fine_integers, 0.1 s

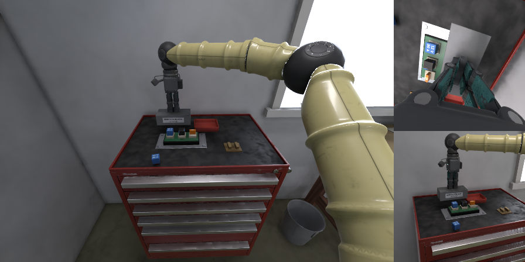R 804 121 135, -1 0 -100, 100 4 -1, 13. Camera 140 1 416, 85 1 -53, 1 -100 0
80365,12079,13459,-21692,-22556,118,1337

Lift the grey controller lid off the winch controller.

82678,13174,10031,-21733,-22633,-12,0
